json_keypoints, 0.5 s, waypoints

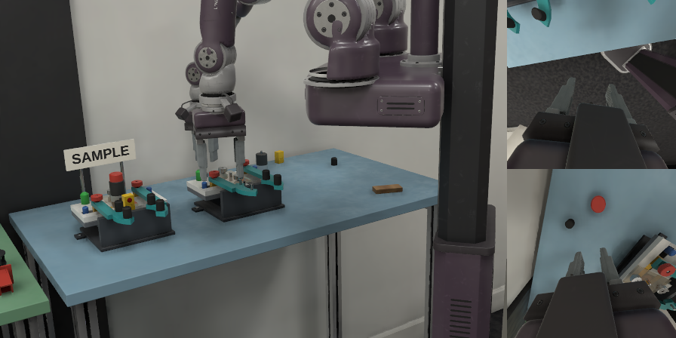R 530 -253 88, 0 0 -100, -100 6 0, 33. L 300 181 180, 1 0 -100, -87 -50 -1, 60. Base. Camera -185 1296 527, 34 -90 -27, -94 -34 -5
{"right": {"points": [529.5, -252.9, 207.7, 556.1, -254.2, 87.8, 503.5, -251.2, 87.7]}, "left": {"points": [298.5, 181.5, 300.2, 265.1, 161.2, 179.9, 334.2, 201.0, 180.5]}, "base": [0.0, 0.0, 0.000]}

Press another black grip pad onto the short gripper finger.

{"right": {"points": [561.8, -311.6, 163.2, 589.6, -309.6, 43.6, 537.1, -314.1, 42.9]}, "left": {"points": [299.0, 180.9, 300.0, 265.4, 160.7, 179.8, 334.6, 200.5, 180.3]}}
